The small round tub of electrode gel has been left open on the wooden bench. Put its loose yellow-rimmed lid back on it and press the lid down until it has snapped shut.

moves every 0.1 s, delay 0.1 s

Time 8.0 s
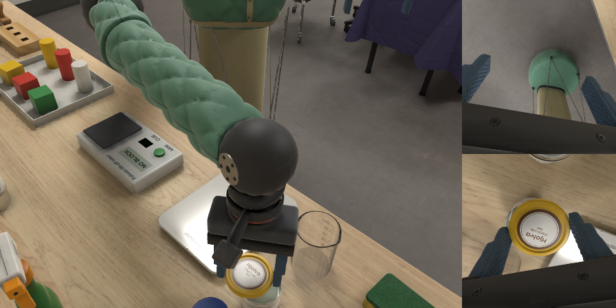C542 R505632331499600492401500517070e441577445 L576586456502600499400502500110e677575511

R503507502501500491500
R503510503502500489500
R505509503502500489500
R504507503501500489500
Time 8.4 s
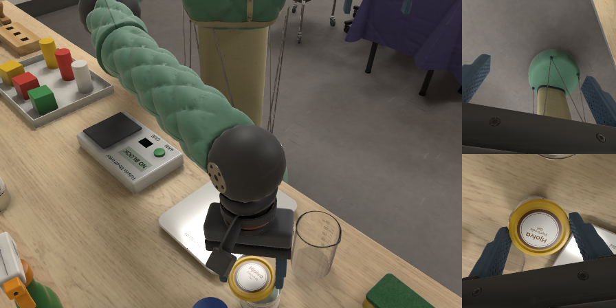C542 R506635331508599493402510517070e439580446 L576586456502600499400502500110e677575511

R504504503501500490500
R505501503500500494500
R508500503500500498500
R507500503499500505500
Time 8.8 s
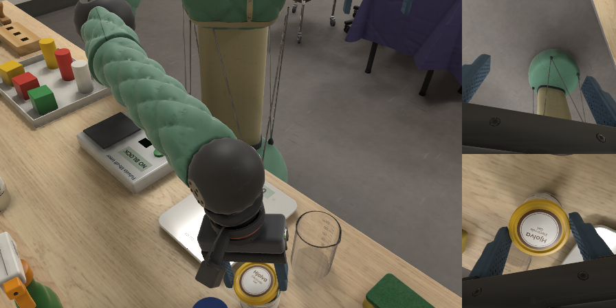C542 R509638331521598495404522517070e437584446 L576586456502600499400502500110e677575511

R504501503498500511500
R501502503498500515500
R499503503498500516500
R499501503498500511500
